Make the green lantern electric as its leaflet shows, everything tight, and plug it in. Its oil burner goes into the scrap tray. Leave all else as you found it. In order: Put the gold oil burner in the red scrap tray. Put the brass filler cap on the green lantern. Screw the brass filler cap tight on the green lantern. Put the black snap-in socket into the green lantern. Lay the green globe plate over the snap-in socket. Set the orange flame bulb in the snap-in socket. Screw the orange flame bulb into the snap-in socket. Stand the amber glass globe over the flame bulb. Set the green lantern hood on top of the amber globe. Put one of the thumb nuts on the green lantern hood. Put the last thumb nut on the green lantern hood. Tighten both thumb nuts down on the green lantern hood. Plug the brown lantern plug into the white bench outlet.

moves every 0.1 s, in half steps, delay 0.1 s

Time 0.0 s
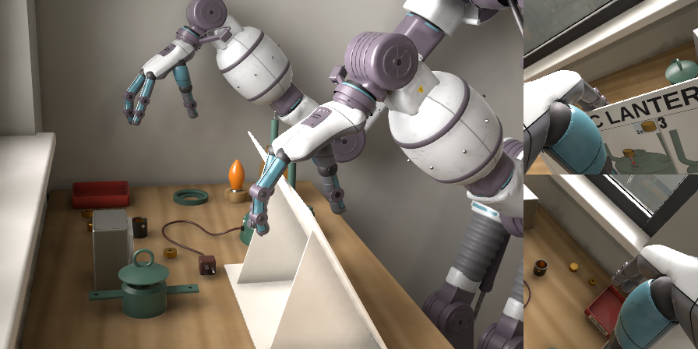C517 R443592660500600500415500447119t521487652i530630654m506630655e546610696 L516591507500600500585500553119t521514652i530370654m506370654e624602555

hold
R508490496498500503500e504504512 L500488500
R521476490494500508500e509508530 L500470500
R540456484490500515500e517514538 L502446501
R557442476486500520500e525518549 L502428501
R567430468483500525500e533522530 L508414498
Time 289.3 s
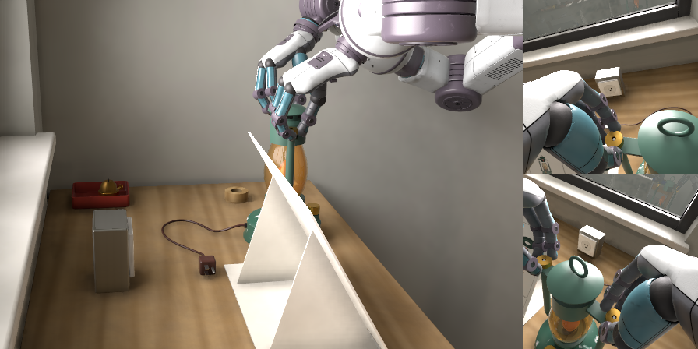C517 R512580631509596474406500466016t522540652i533573654m509579655e620577706 L516580592487596523587501549015t522459653i534421655m509427653e552511482

R499502497500574500500t501510497i500498499m500492497e510530482 L489500495503586499500e531488400
R499500497502574501500e497534472 L489500498503580499500i498510498e532490418
R499502497503578499500e480538462 L491500499503574499500e527490436
R501502496503584499500t501510498 L492500502503568499500t499489497i498511497m501497502e521488451
R499502494501588498500m499492497 L492502502503562499500e515488467
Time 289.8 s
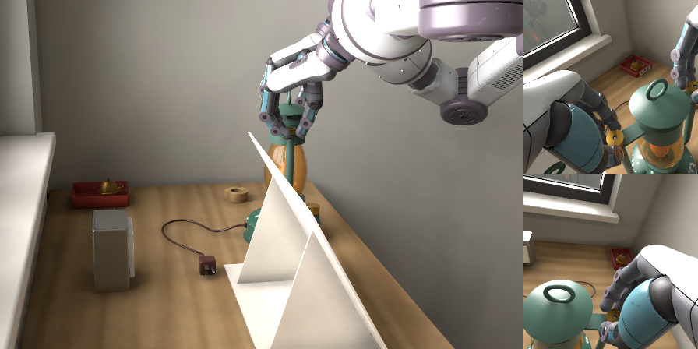C517 R512580631491596473405500531015t521540652i533572653m510580655e622584701 L515580591505597526598500481013t522458653i534419655m508431651e559506461

R498502496501572498500 L493502500503546499500e509490480
R499502497503540499500 L496502499503524499500
R500504500t503511497i500499500
hold
Lt501490497m500494503
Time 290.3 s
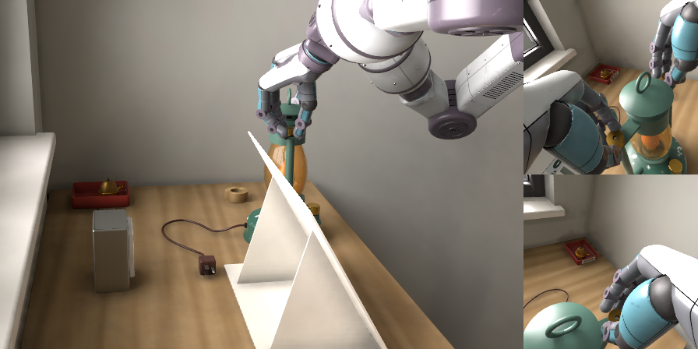C517 R511580630481596479425500566014t518542652i533571653m510582656e613590691 L514580591512596524590500455012t521458653i534420655m509432651e561504456

R499504502501502498500
Rt504508498i500501500m499491496 Lt501495499i499506499m500497502
Rt503501500i500506501m499496498 Lt500501500i500501500m501500500
R499506504501484498500t503492501i500512502m499501499 L502504501500490500500i500499500m500499500
R499506504501450498500t503489501i500513502m499503499 L504504501500468500500t500501500
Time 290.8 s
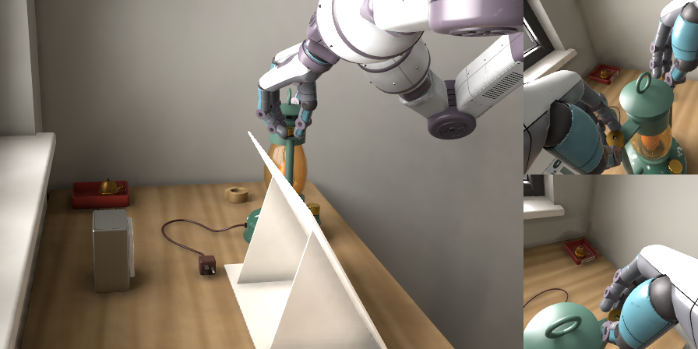C517 R511580630481596479425500566016t519541652i533574653m510582656e612590691 L514580591512596525590501456014t521459653i534418656m509432651e561504456

R499506504501426498500t502489501m499504499 L507502500500448500500i500499500m500498501e489516519
R501502503500420500500t501493501m499504500 L509500501500436500500t500501500m500497501e485514533
R501498503499424502500t500498500 L511500502500430500500t500506500i499496499m500493501e480510551
R499496502496428502500m500500501 L509500504500424500500t500510500i499493499m500485502e474510570
R497500501497430501500t500501500m500499500 L509502504498418499500t500508500i499495499m500487502e469512588
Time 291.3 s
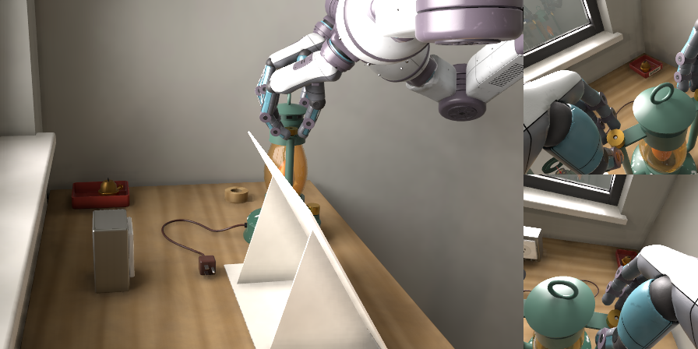C517 R512580631497596474401500511035t522530653i533585655m509586654e622582702 L515580591499596528600500503022t521463653i534415655m509426651e558507461

R496502502497432501500 L510502507498412499500i500499500m500492502e466516603
R498500503497432501500 L509502511497408501500i500503500e468522618
R498500503497432501500 L507500512497402501500i500504500e473530629
R496498502497446501500 L508498510496420499500
R499500502 L505500506496458499500i500501500
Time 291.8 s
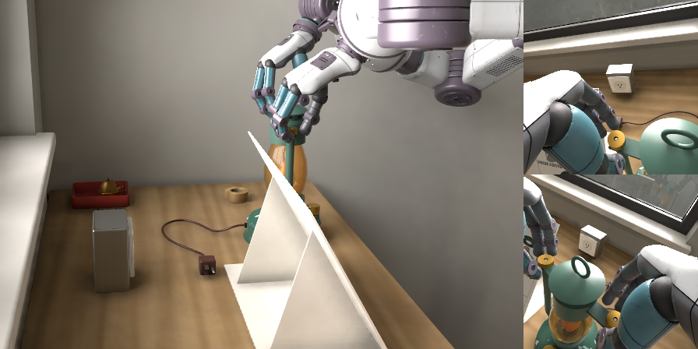C517 R512580631512596476411500454034t522531653i533585655m509585654e620574707 L516580592480596521568499573034t521469653i534415655m509415654e551513485

R501500498498492499500
L501500498497498501500
hold
hold
hold
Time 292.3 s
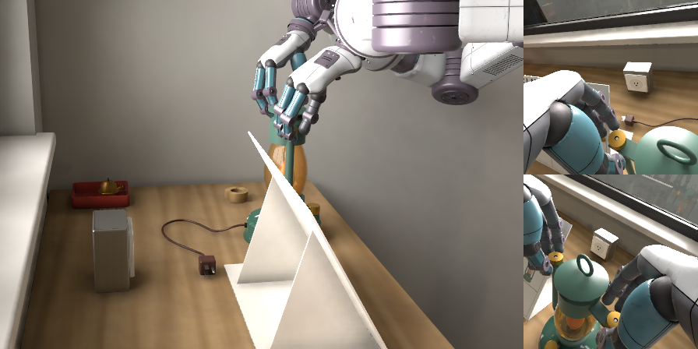C517 R512580631514596476415500448034t522531653i533585655m509585654e618573707 L517580592478596517560500580034t521469653i533415655m509415654e550515493

L498500499
hold
hold
hold
hold
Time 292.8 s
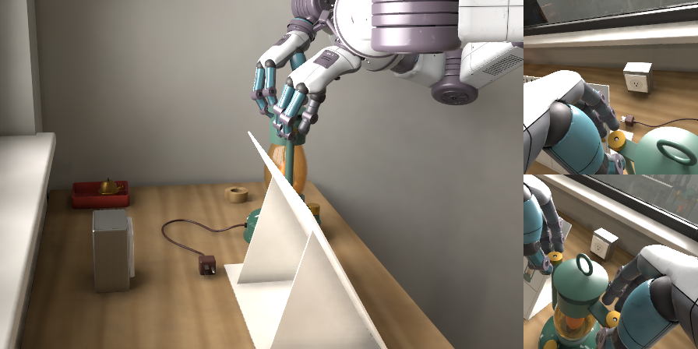C517 R512580631514596476415500448034t522531653i533585655m509585654e618573707 L517580592478596516560500580034t521469653i533415655m509415654e550515493

hold
Rt500504500i500495500m500497500 Lt500497500i500504500m500502501
Rt500507500i500492500m500493500 Lt500494500i500507500m500506501
Rt500510500i500494500m500490500 Lt500491500i500510500m500509500
Rt500505500i500494500m500495500 Lt500491500i500506500m500506500
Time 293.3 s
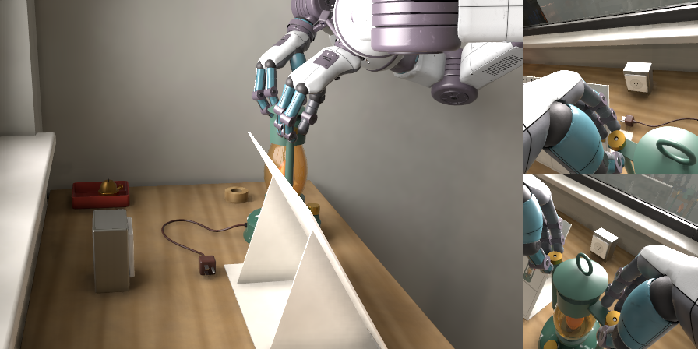C517 R512580631514596476415500448024t522535654i533579655m509580655e618573707 L516580592478596516560500580026t521465653i534420655m509419655e550515493

Rt500501500i500497500m501500500 Lt500497500i500500499m500505499
Rt500505498i500497499m500498499 Lt501500500i499504499m500501500
Rt500510497i500496498m500495498 Lt501496498i499507498m500502499
Rt501514496i500495498m499494497 Lt501491497i499510498m500503498
R500500500500514500500 L498500499500520500500t501489497i499510497m500504498
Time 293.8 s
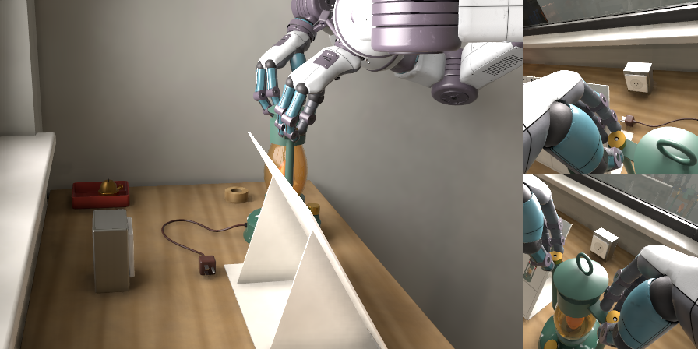C517 R512580631514596476415500448017t522538653i533573654m509578655e618573707 L516580592478596516560500580018t521461653i534421655m509425654e550515493

R500500500500538500500m500493498e522512500 L496500495500558500500i499510497e510474429
R501500498500558500500t500512497m500493498e528518497 L494500491502586501500m500502500e520464393
R501500496500566500500t499511497e525522495 L492500490503594499500t504491498i498511497e527470383
R501500496502566501500i499499500m499492497e514522490 L491500492503592499500e532480389
R499502497500568500500t500511497m500491497 L491500496503586499500e531488400
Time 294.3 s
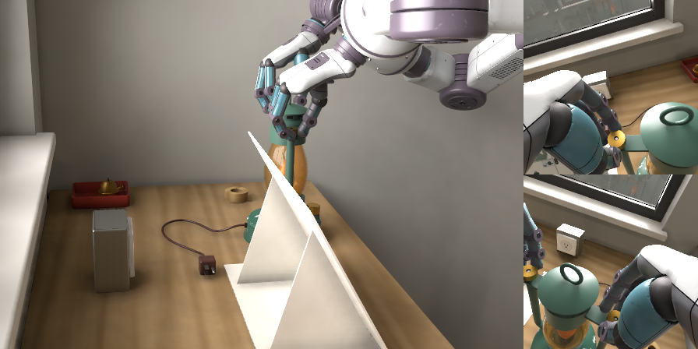C517 R512580631504596472401500485014t522540653i533570653m509578655e623576707 L516580591491596525594500534014t521459652i535421655m509429653e553509476

R499500497500570500500 L492500497503580499500e530492417
R501500496500572500500 L494500498503574499500e528492434
R501500496503576499500 L493500500503568499500e523488453
R501502496503582499500 L494500501503562499500e515486467
R501502496503568499500 L496502502504546498500e508490481
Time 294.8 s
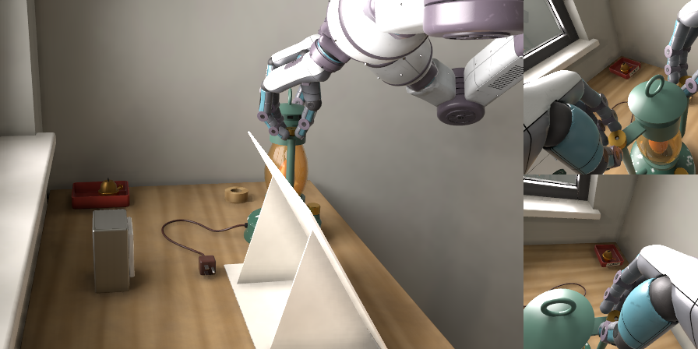C517 R511580631486596475412500547014t521540653i532570653m510579655e620584700 L514580590508597525595500470012t522459652i534421655m508432651e560505458

R499502497501538498500 L501500503503524499500t501492497i498511497m501496501
R498504499t504512497i500499500 L501500503t500493498
Li498513497
L502500504501500498500i498513496
Lm500497502
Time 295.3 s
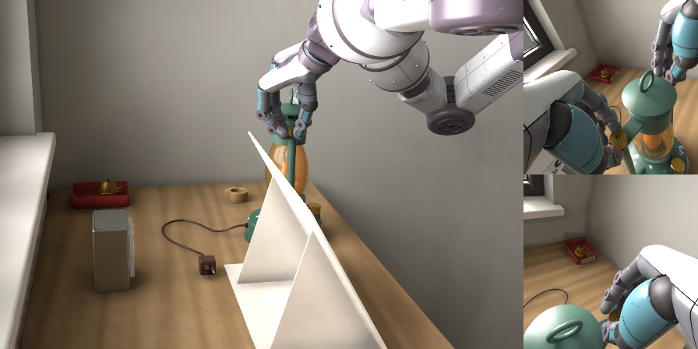C517 R511580630481596479425500566012t520542652i532569653m510579656e612588693 L514580590511596524590500455012t522458652i534421656m509432651e561503456

hold
Lt501492498i498512497
Lt501495499i499508498m500499501
Rt501503499i501505501m499495497 Lt501499500i500502500m500502499
R502504501501492498500t500494500i501512501m499502498 L503500499500494500500t501500500i500499500m500502498
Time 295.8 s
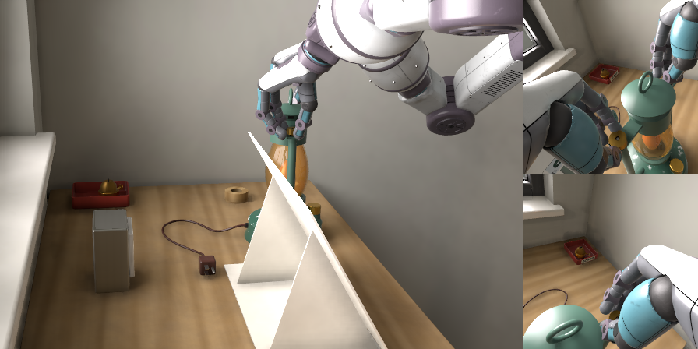C517 R511580630481596479425500566011t522543652i532569653m510579656e612588693 L514580591512596524589500455013t521459652i535421655m509429652e561504456

R501504503501460498500t500489501i501515501m499506499 L504502501500474500500t501501500m500501499
R502504504500432500500t499487502m499506500 L506502502500452500500i500499499m500499499
R503502507500420500500t498487502 L507500505500438500500t501502500e486516531
R503500507499422502500t499495501 L508498506500432500500t501504500i500496500m500496500e480508547
R501498506497426501500t500500499 L507498505499426502500t501509500i499493500m500488502e475506565
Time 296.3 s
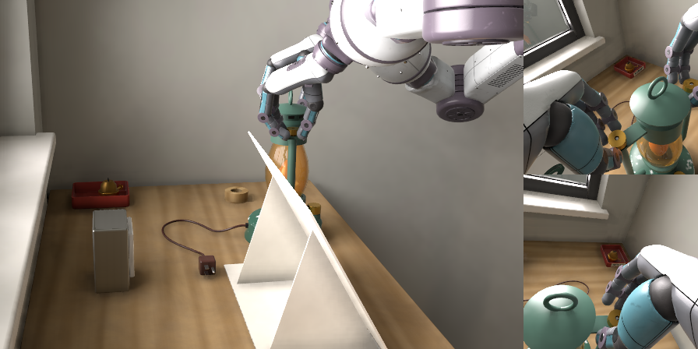C517 R512580631493596475404500527035t521529654i533585654m509585655e620582701 L515581591504596528599500487017t521461653i535419655m509429651e560507458

R501502503497430501500t500502500 L507502505497420501500t501510501i499495500m500487503e468512582
R498500503497432501500 L505500506497414501500t500506501i499499500e467514601
R498500503497432501500e490480510 L506500509497408501500t500501501e467520616
R498498503497432501500 L505498511497402501500e472526626
R499500502497440501500 L507500512497410501500e478532618
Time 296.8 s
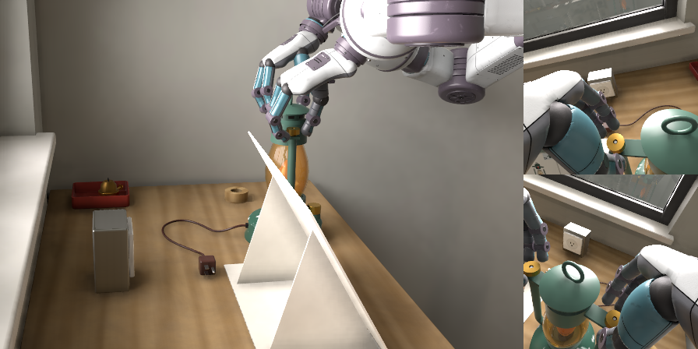C517 R512580631509596475405500467034t521531654i533585654m509585655e622573709 L516580592485596524583499556035t521470654i534414655m509416654e553510478

R497498501497464501500 L504500508496444502500
Lm501499501
L501498496497496501500
Li500500499
hold
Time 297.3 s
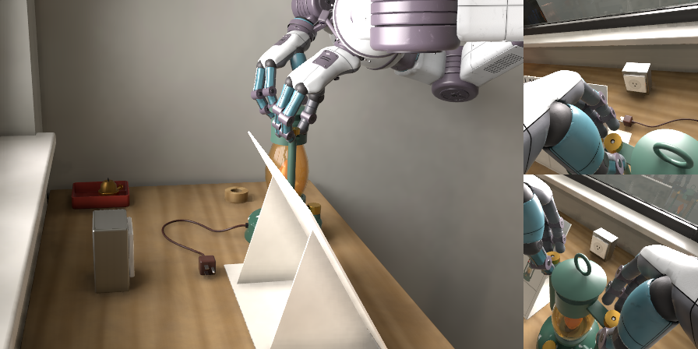C517 R512580631514596477415500448034t521531654i533585654m509585655e618571709 L516580592478596517560500580035t522469654i533415655m509415655e550515493

hold
Rt500504500i500499501m500497500 Lt500496500i500502501m500503500
Rt500507500i500495501m500493500 Lt500492500i500506501m500506500
Ri500492500m500491500 Li500509500m500509500
Rt500506500m500494500 Lt500494500m500506500
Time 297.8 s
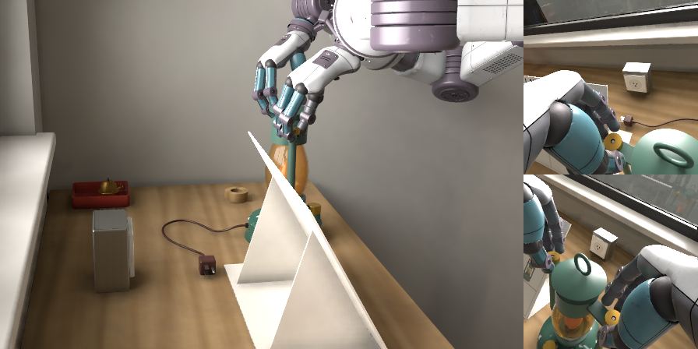C517 R512580632514596476415500448025t521536654i533582655m509580655e618572709 L516580593478596517560500580026t522465654i534419655m510419655e550515493

Rt500501500i500493500 Lt500499499i500506499m500506499
Rt501504499i500499500m500497499 Lt500494498i500502499m499501499
Rt501508498i500498499m500495498 Lt500489497i499504499m499502499
Rt501513496i499497498m500493497 Lt501484496i499505498m499503498
R500500500500508500500t501511497m500494497 L498500499500512500500i499506498
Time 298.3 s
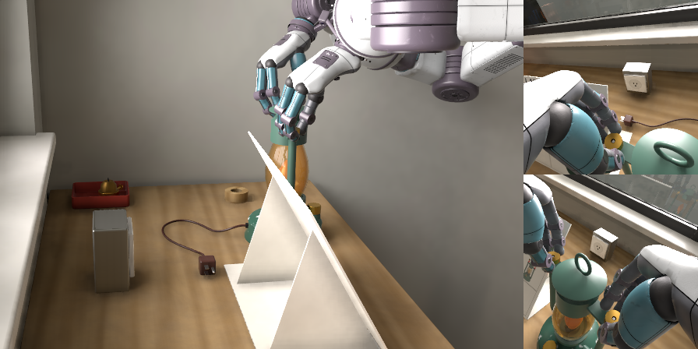C517 R512580632514596476415500448018t522538654i533575654m509578655e618572708 L516580593478596517560500580018t521463653i534423655m509425654e550515493

R501502498500530500500t500506498i500501500m500496498 L495500494500546500500i499507498m500503499
R501500498500554500500 L491500489500578500500i499508498e516466402
R502500497500564500500i500501500m499495498 L490498486500594500500e524464383
R501500496500566500500t499507498i500499500m499494498 L491500489503592499500e530474385
R499502497500566500500t500509498m499493498e505528482 L490500493503588499500e533486394
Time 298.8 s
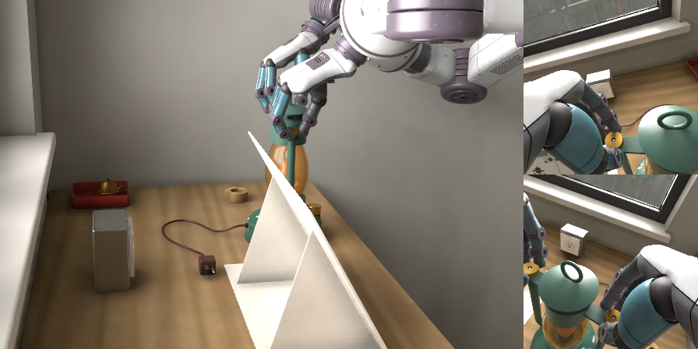C517 R513580631505596472402500482017t522539653i533575654m509578655e623573709 L516580592489596524592501539016t522461653i534423655m508428653e553510479

R499502497501568498500t501510497i500498499m500493497e492534473 L489500495503582499500e532490410
R499502497501572498500t501512497i500498499m500493497 L489498498503576499500e528490430
R499502497503576499500m500492497 L490498500503570499500i498510497m501497501e523488445
R498502496503580499500 L491500503503566499500e516486462
R498502496503574499500 L492502502503554499500i498512497m501494503e511486476
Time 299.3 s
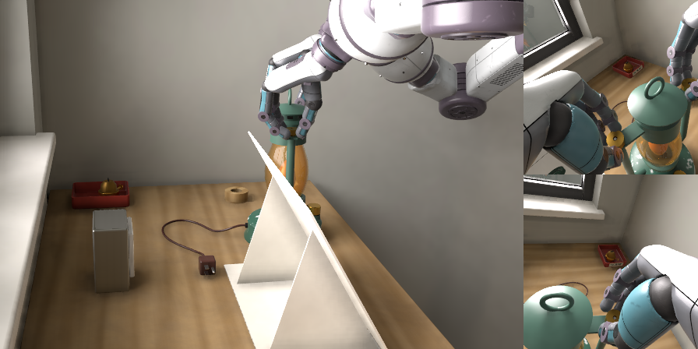C517 R512580631487596474410500543015t521539653i533572653m509578654e621581703 L514580591507597525596500473013t521459653i534421655m508432651e559505459

R498502499501546498500 L494500501504532501500
R497504501504518498500t504512497i500499500 Li498511497
R499506502504504498500
hold
Rt505512497i500499500 Lt502491498m500495503
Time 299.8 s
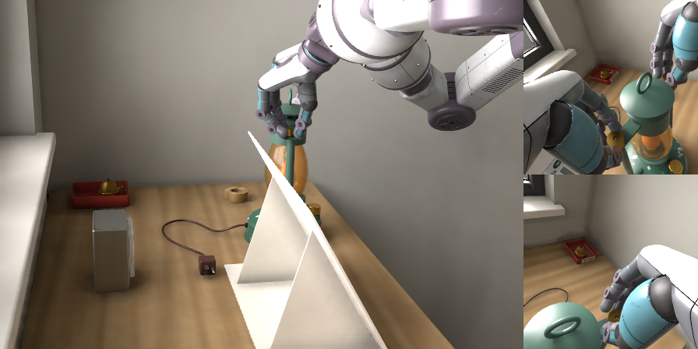C517 R512580630481596478425500566015t518540652i533571653m510580656e613586695 L514580591512596524589501455012t521459653i535421656m509432651e561504456

Rt505509498i500501501m499492497 Lt501496499i499505499m500498501
Rt504500500i500507502m499498498 Lt500501500i500499500m501500500
R498506503501478498500t504493501i501512502m499504499 L502502501500486500500m500499500
R498506506501444498500t504491501i501512501m499505499 L504502501498464499500i500499500
R500504507502424501500t503490501m499506499 L509500501500444500500t500501500m500498501e489514524
R501502506499422502500t501493501i500503500m500503500 L509500504500434500500t500502500i500498500m500497501e482512536
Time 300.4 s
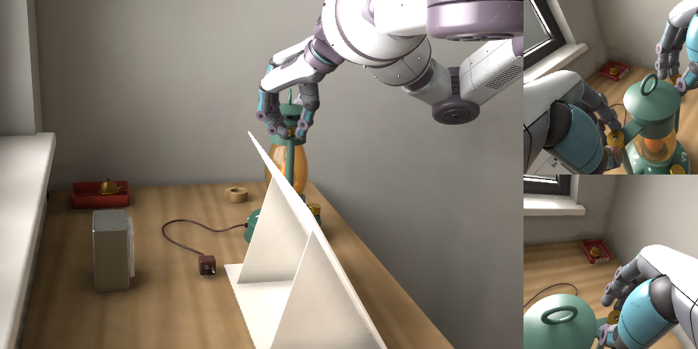C517 R512580631488596476411501546029t522534653i534583655m509584655e616584699 L514580591508596526595500470015t521460653i535419656m508431650e560505457

R501498503499424502500t500498500m500501500 L511500502500428500500t501506500i499495499m500491501e477512555
R499498502497428501500 L511502505498424499500t501508500i499495499m500485503e472512573
R498498503497430501500 L509502504497418501500i499497499m500483503e470512591
R498500503497432501500e497476515 L509502508497412501500t500503500i500500499m500491502e468514607
R499500504497432501500e484484506 L509500511497406501500i500501500m500499501e469522620
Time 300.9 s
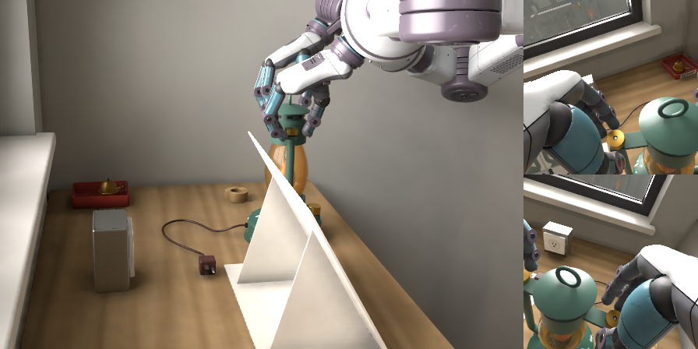C517 R512580631504596474401500484034t522530653i534585655m509586655e624572710 L516580591491596527594499535035t522469653i534414655m509414654e555509470

R499500502497434501500 L508500513497404501500i500501500e474532627
R499498502497452501500 L506498509494428501500
R498498499497476501500 L502500504494464501500
R501498498
hold
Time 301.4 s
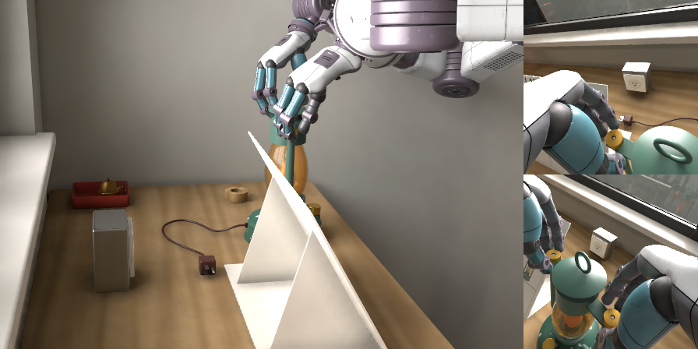C517 R512580632514596476415499448034t522530653i534585655m509585655e619569710 L517580593478596517560500580034t522469653i534415655m509415654e550515493

hold
hold
Rt500501500i500499500m500499500
Rt500505500i500495500m500495500 Lt500497500i500504500m500504500
Rt500508500i500492500m500492500 Lt500493500i500507500m500507500
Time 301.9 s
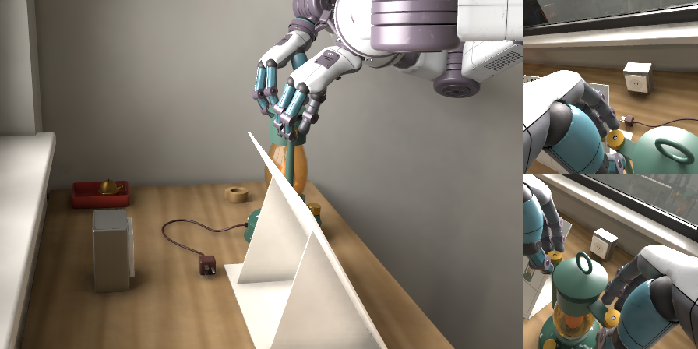C517 R513580632514596476415499448033t522531653i534584655m509585655e619569710 L517580592478596516560501580034t522469653i534415655m509415654e550515494

Rt499510500i500494500m500490500 Lt500491500i500510500m500510500
Rt499504500i500494500m500494500 Lt500501500i499500500m500499500
Rt500500499i500499499m500499499 Lt500500499i499501499m500498499
Rt501505498i499497499m500497498 Lt500496498i499502498m500499498
Rt501511497i499496498m499495497 Lt501491497i499505498m500503498
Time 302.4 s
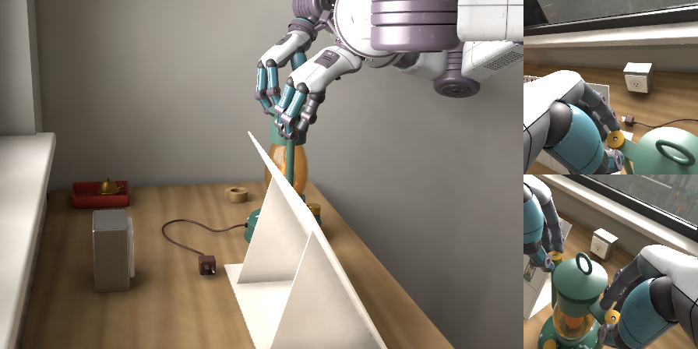C517 R513580632514596476415499448020t522536653i534576654m509578655e619569710 L517580592478596516560501580024t522464652i533419655m509420654e550515494

Rt501512497m499494498 Lm500503499
Rt500512497i500496499m499493497 Lt501494499i499506499m500503500
L502500501500502500500t500495499
R500500500501518498500t500508498i500499500m500494498 L499500497500528500500t500499500i500505499m500499501
R500502500501544498500t500507498m500495498 L496502492501566498500t500502501i500504499m500498501e512472419
R501502498500562500500 L492500490501588498500t500501501e520466388
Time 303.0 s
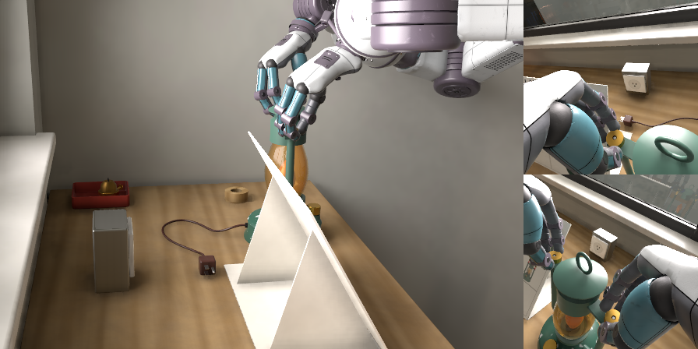C517 R513580632513596475413500451016t522539653i533572653m509578654e620569710 L517580593479596517565501576017t521459651i533419655m509424653e550514492

R502502497500566500500t500509498m500494498 L494500491503594499500t501498500i500504499e528472384
R501502498500566500500t500510498i499498500e513526487 L493500495503590499500t501495499m500501500e533482392
R499502497502566501500t501511497m500493497e499534477 L492500497503586499500t501495498i499505499m500502499e532488403
R499504497502570501500 L493500500503580499500t501494498i499507498e530492421
R499502497503574499500t501512497i500497499m499492498 L493500500503574499500m500502499e526490438
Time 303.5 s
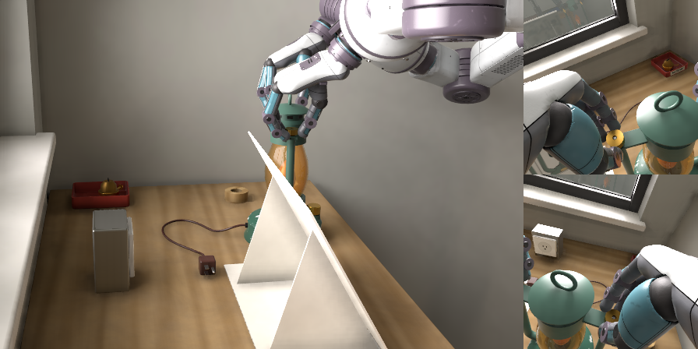C517 R512580631498596472400500505016t521539653i533572654m509578654e625574709 L515581591497597526600500510018t522459652i534419654m509423653e556507466

R499502497501578498500 L492500502503566499500i499508498e519488455
R498504496501582498500 L493500503503560499500t500493498i499508498m501499501e514486469
R499504497501562498500 L493500503503542499500t500495499i499508499m501497502e508490481
R498506499503530499500 Lt500494499i499509498e504496491
Rt504511497i500499500m499490496 L499500502503504499500t501496499i499508498m500499500
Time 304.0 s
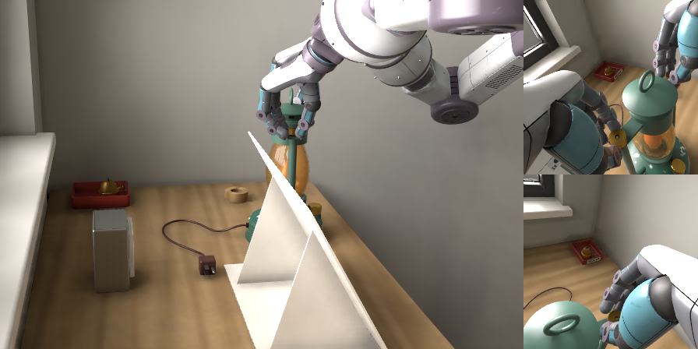C517 R511579631481596477423500564013t519541652i533569653m509579656e614584698 L514581591511597524590500457015t522458651i534419655m509426652e561503457

Lt501497500i499506499
R499508504501502498500 Lt501495499i499507498
Rm499489496 Lm500501500
Rt504509498i500501500m499491496 Lt501497499i499504499
R501508503501502498500t503501499i500508501m499497497 Lt500501500i500499500m500499500
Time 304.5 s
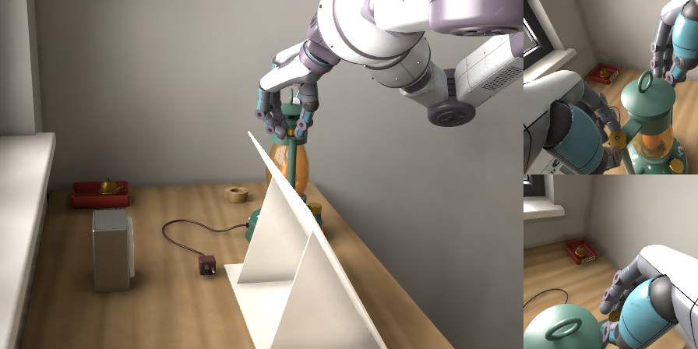C517 R511579631481596478425500566013t518541652i533568653m510580656e613584697 L514581591512596525589501455016t521458652i534420655m509425652e561504456

R499508502501482498500t503492501i501514502m499504498 L502502501500488500500
R498508503503448499500t503490501i501514501m499505498 L503502502498466499500t500501500m500498500
R499506504502424501500t503488502m499505499 L505500503498446499500t500502500i500499500m500498500e489514524
R502504504500420500500t501491501i500504500 L507498505500436500500t500502500m500498500e484510538
R501498503497424501500t500496501 L505500503499428502500t500505500i500496500m500496500e478510553
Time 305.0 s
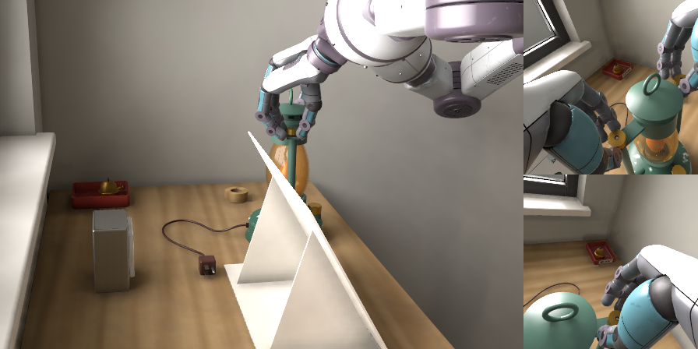C517 R512581631489596476409500541031t522532653i534584654m509584654e619579704 L515581591508596527597499474019t521460652i534418655m509424652e560506458

R499500502497428501500t500501500 L505502503499424502500t501504500i500497500e472512573
R499500502497430501500 L504502505499418502500e468512590
R499500502497432501500 L504500508497412501500t500503501m500497502e467514606
R498498503496432502500t499501500e487484505 L508500510497406501500e468522621
R498498503497434501500e475492495 L507500512496402499500m500498501e475532628
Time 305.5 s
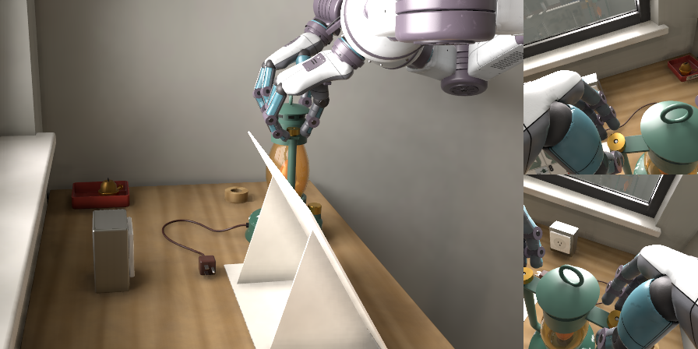C517 R513581631506596474402501480035t522530653i534585654m509586654e624568712 L516581591489596527592499540029t521466652i534414655m509419653e554509475

R499500502497450501500e474498492 L505500511496424499500t501500500m500499500e483528602
R497498501497474501500 L503500507494460501500t501501500i500501500m500498500
L501502498
Lt500502500
L501498496500500500500m500499500
